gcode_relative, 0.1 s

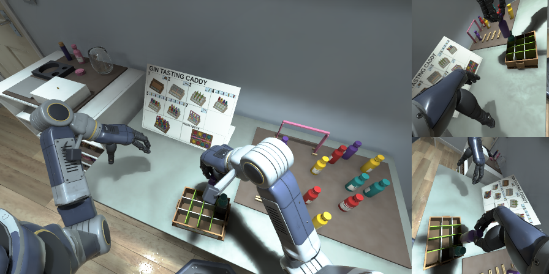R 364 20 220, 0 0 -100, 70 72 0, 15, tips 14 30 124, 24 58 125, 6 61 125, -10 43 55, -22 42 51. L 428 300 183, 0 0 -100, -50 87 0, 96, tips 15 12 123, 21 -106 124, 4 -106 125, -13 -107 122, -28 -104 102. Base. Camera 109 11 711, 63 8 -78, 12 -99 0

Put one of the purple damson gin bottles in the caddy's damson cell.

T1 G91 G1 X0.0 Y0.7 Z-8.6 A0.0 B0.0 C0.0 S0.2
